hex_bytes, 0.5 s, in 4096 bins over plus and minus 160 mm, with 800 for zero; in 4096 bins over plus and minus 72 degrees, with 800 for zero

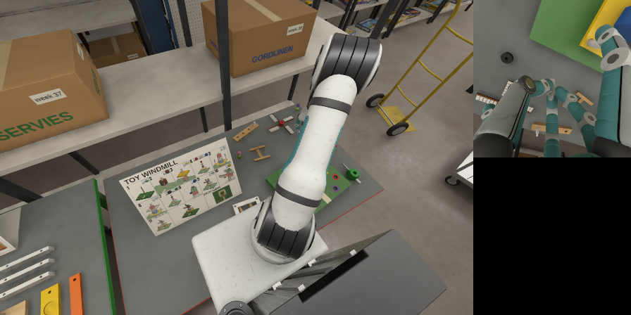R 327 729 621, 0 100 -9, -99 -1 -11, 7, tips 0 -11 146, 89 -29 145, 6 9 147, -8 10 147, -100 -33 140. Base. Camera 888, 0 83 55, 100 0 0

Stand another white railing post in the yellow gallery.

D343ED88B7A37C789FFFF800800800800800800800800800800800800800800800800800800
